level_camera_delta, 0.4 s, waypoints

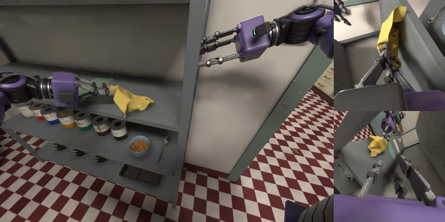R 118 115 437, -92 34 17, -14 -72 68, 40. L -218 243 429, 82 31 48, -27 95 -15, 0. Camera 1231, 0 62 78, 100 0 0

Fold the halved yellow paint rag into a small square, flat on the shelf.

R500500500500500500500 L482532510498491505501
